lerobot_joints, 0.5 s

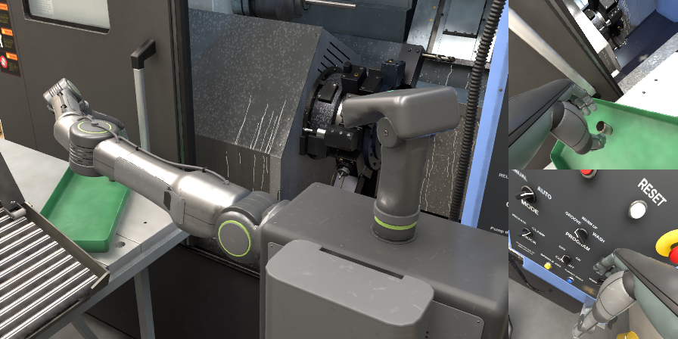R joints 48 126 135 121 -75 51, 337 -365 1290, 0 0 -100, 100 0 0, 114, tips 18 -13 147, 25 124 148, 5 125 149, -15 125 145, -33 123 122. L joints -6 96 36 132 -74 -68, 368 952 1026, 2 2 -100, -99 13 -2, 51, tips 18 -21 148, 25 -90 149, 4 -90 150, -15 -91 145, -32 -93 130. Torso joints 671. Camera -669 -224 1754, 75 49 -45, 55 -84 0
{"right_j1.pos": 48.4, "right_j2.pos": 126.4, "right_j3.pos": 135.1, "right_j4.pos": 121.3, "right_j5.pos": -75.0, "right_j6.pos": 50.9, "right_grip.pos": 100, "right_thumb_x.pos": 17.7, "right_thumb_y.pos": -12.6, "right_thumb_z.pos": 147.0, "right_index_x.pos": 25.1, "right_index_y.pos": 124.1, "right_index_z.pos": 148.4, "right_middle_x.pos": 4.7, "right_middle_y.pos": 124.6, "right_middle_z.pos": 149.1, "right_ring_x.pos": -14.9, "right_ring_y.pos": 125.1, "right_ring_z.pos": 144.7, "right_little_x.pos": -33.4, "right_little_y.pos": 122.9, "right_little_z.pos": 122.4, "left_j1.pos": -5.5, "left_j2.pos": 95.8, "left_j3.pos": 36.0, "left_j4.pos": 131.9, "left_j5.pos": -73.9, "left_j6.pos": -67.7, "left_grip.pos": 45, "left_thumb_x.pos": 17.9, "left_thumb_y.pos": -21.0, "left_thumb_z.pos": 148.1, "left_index_x.pos": 24.9, "left_index_y.pos": -90.0, "left_index_z.pos": 149.2, "left_middle_x.pos": 4.2, "left_middle_y.pos": -90.1, "left_middle_z.pos": 149.5, "left_ring_x.pos": -14.6, "left_ring_y.pos": -91.0, "left_ring_z.pos": 144.9, "left_little_x.pos": -32.2, "left_little_y.pos": -93.2, "left_little_z.pos": 130.4, "t1.pos": 670.9}

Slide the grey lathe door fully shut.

{"right_j1.pos": 48.6, "right_j2.pos": 126.3, "right_j3.pos": 135.1, "right_j4.pos": 121.3, "right_j5.pos": -75.1, "right_j6.pos": 51.0, "right_grip.pos": 100, "right_thumb_x.pos": 17.7, "right_thumb_y.pos": -12.6, "right_thumb_z.pos": 147.0, "right_index_x.pos": 25.1, "right_index_y.pos": 124.1, "right_index_z.pos": 148.4, "right_middle_x.pos": 4.7, "right_middle_y.pos": 124.6, "right_middle_z.pos": 149.1, "right_ring_x.pos": -14.9, "right_ring_y.pos": 125.1, "right_ring_z.pos": 144.7, "right_little_x.pos": -33.4, "right_little_y.pos": 122.9, "right_little_z.pos": 122.4, "left_j1.pos": -5.1, "left_j2.pos": 98.2, "left_j3.pos": 33.1, "left_j4.pos": 138.6, "left_j5.pos": -82.2, "left_j6.pos": -88.8, "left_grip.pos": 45, "left_thumb_x.pos": 17.8, "left_thumb_y.pos": -20.6, "left_thumb_z.pos": 148.1, "left_index_x.pos": 24.8, "left_index_y.pos": -90.1, "left_index_z.pos": 149.2, "left_middle_x.pos": 4.3, "left_middle_y.pos": -90.1, "left_middle_z.pos": 149.5, "left_ring_x.pos": -14.6, "left_ring_y.pos": -91.1, "left_ring_z.pos": 144.9, "left_little_x.pos": -32.3, "left_little_y.pos": -93.4, "left_little_z.pos": 130.4, "t1.pos": 670.9}
